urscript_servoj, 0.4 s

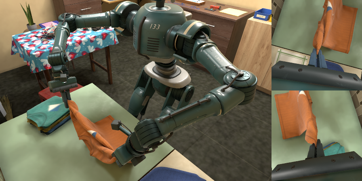R joints 90 34 -101 91 -84 53 -36, 532 -68 141, 17 41 -89, 98 -4 17, 3. L joints 93 62 -105 84 115 -60 -76, 530 316 144, 17 -42 -89, -98 -4 -17, 5. Torso joints 393. Base. Camera 747 640 738, -53 -59 -61, -75 67 -1
servoj([1.5747, 0.6008, -1.7666, 1.5856, -1.4614, 0.9221, -0.6309]) # right
rq_move(247) # right
servoj([1.6270, 1.0769, -1.8340, 1.4649, 2.0010, -1.0553, -1.3260]) # left
rq_move(243) # left
set_torso([0.393])
set_base([0.000, 0.000, 0.0000])

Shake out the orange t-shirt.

servoj([1.5748, 0.6008, -1.7660, 1.5855, -1.4601, 0.9228, -0.6318]) # right
rq_move(248) # right
servoj([1.6253, 1.0749, -1.8316, 1.4607, 2.0041, -1.0601, -1.3365]) # left
rq_move(248) # left
set_base([0.000, 0.000, 0.0001])
